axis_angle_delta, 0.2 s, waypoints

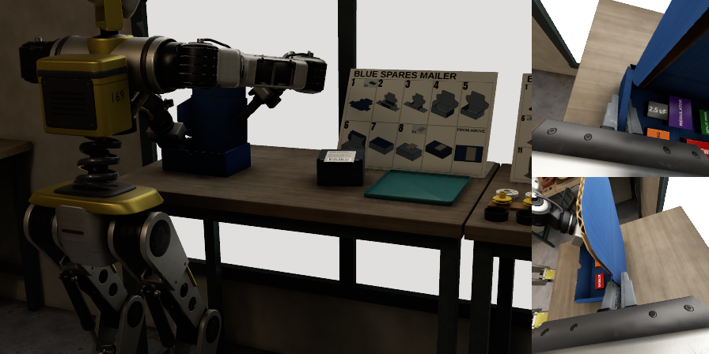R 533 -80 149, -8 71 -70, 100 2 -10, 5. L 490 117 32, 62 -3 -79, -6 -100 0, 9. Base. Camera -1333 -1031 541, 87 41 -27, 42 -91 -3

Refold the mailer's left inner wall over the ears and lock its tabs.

right position: 0.1 0.0 0.0; rotation: 0.16 0.90 0.40 0.5; gripper: 0.0
left position: 0.0 0.1 -2.5; rotation: 0.20 0.20 0.96 0.6; gripper: 0.0
base: 0.0 0.0 0.0
